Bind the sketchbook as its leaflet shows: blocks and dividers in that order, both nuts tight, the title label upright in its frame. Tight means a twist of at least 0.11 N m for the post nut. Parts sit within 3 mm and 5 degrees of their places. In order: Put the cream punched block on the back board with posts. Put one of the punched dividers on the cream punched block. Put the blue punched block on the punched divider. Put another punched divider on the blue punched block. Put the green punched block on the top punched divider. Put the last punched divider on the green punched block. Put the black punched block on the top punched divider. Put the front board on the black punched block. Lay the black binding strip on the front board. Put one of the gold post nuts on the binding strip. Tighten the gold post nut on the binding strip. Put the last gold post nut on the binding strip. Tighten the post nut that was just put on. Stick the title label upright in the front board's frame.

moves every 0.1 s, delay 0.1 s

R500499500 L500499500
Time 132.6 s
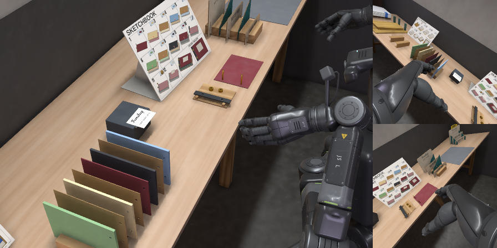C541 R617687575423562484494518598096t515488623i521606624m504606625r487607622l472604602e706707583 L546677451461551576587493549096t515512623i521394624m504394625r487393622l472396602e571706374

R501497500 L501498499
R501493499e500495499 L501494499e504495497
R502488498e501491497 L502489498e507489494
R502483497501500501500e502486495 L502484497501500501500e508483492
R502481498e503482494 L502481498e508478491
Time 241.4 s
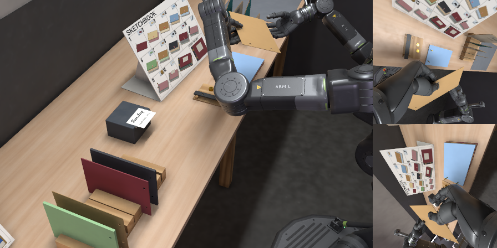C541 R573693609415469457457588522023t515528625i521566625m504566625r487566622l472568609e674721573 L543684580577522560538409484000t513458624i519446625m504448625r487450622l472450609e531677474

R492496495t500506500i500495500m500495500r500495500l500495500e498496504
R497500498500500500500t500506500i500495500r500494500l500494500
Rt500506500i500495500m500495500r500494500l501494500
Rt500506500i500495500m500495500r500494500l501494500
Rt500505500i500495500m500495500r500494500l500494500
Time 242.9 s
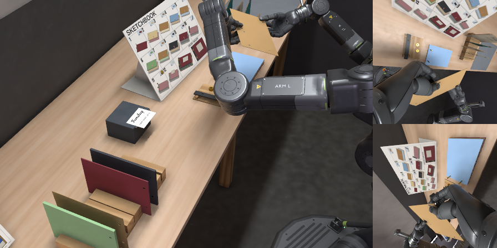C541 R568692607415468457456587523000t518543624i527554626m505552624r487550622l472551609e674720574 L543684581577522560538409484000t515459624i524448625m504448625r487449622l472450609e530676474

Rr501497498
R502500500 Lt502484494i498508497m500503498r501503499
Lt500501500i506501500m500501500r500499500
Rt500529485i495479490m500494497r501496498 Lt500501500i507500500m500499500r500498500l500499500
Lt500501500i504499500m500498500r500498500l500498500
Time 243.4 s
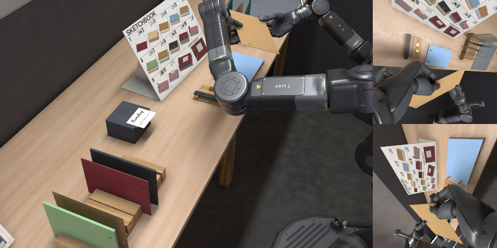C541 R568693607415468457456587523000t517543624i524555626m505552624r487549622l472551609e674720574 L543684581577522560538409484000t516459625i522447625m504448625r487449622l472450609e530676474

Lt500501500i501498500m500497500r500497500l500497500
Lt500502500i500498500m500497500r500497500l500496500
Lt500509499i499491500m500492500r500490500l500488500
Lt499509499i499490500m500491500r500489500l500490500
Li498493500l500492500
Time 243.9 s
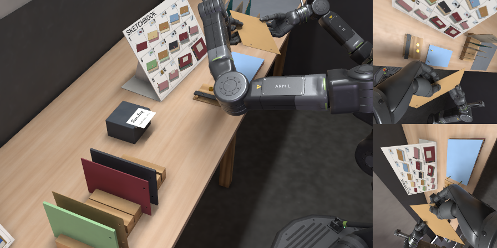C541 R568693607415468457456587523000t517543624i523555626m504552624r488549621l472551609e674720574 L543684580577522560538409485006t516464625i525442625m504443625r487444622l473444609e530676473

Li497498500l500495500
Li497500500
hold
R503499500 L499498497t500501500i499499500m500499500r500499500l500498500
R506500502 L493497492
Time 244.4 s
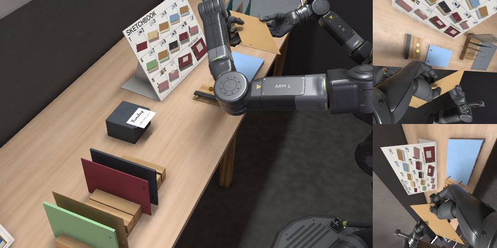C541 R568693607415468457456587523000t517543624i523555626m504552624r488549621l472551609e674720574 L543684580577522560538409485020t515471624i522436625m504436625r487435622l473434609e530676474

R508505506500502499500 L488495489t500502500i500498500m500498500r500498500l500498500
R508511510500505497500 L486495487
R508519515500509495500 L492498491499501501500
R510525520500512492500t499529485i497478489m500495498r501495498 L502505498497502502500
R511529524500514491500 L514513505495503504500
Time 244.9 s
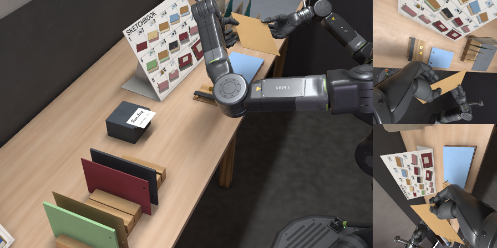C541 R571696611413471461460588525000t517543624i523555626m504552624r488549621l472551609e677721574 L538683576577522560538409485024t515473624i521434625m504434625r487433622l473432609e529675470

R511530525500514491500 L522521509494505506500
R511530525500515491500i500479490r501496498e504504495 L526525510492506507500
R511530525500515490500e502504495 L526527510492506507500
R510529524500515490500 L526526510492506507500
R509529523500514490500 L526526510492506507500
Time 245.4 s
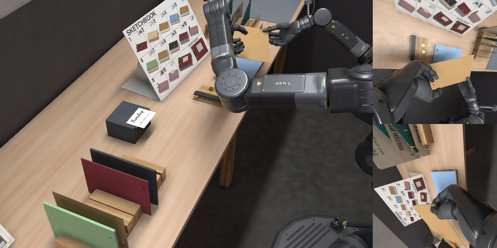C541 R576714626402488487484593533000t514543624i518555626m504552624r488548621l472551609e682723572 L548695580579536549546412492024t515473624i521434625m504434625r487433622l473431609e532676477

R509529523501514491500 L526525510492505508500
R509530524501515491500 L526527510492505508500
R508526520500513492500 L526527510492506507500
R506519515500510494500 L525527509491506507500
R504511509500507496500 L523524508492505507500
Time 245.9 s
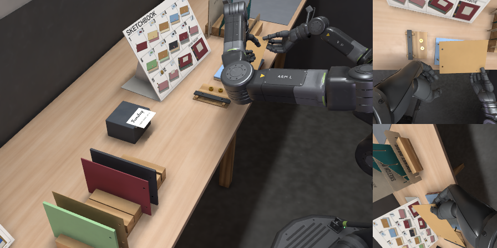C541 R580731639401504512508593535000t514543624i518555626m504552624r488548621l472551609e681723571 L561710585578553535557418499024t515473624i521434625m504434625r487433622l473431609e537678489

R502504504 L519518507494504505500
R501500501500501499500 L513511504496503504500e508498513
L506505501e503496506
L502501500
hold
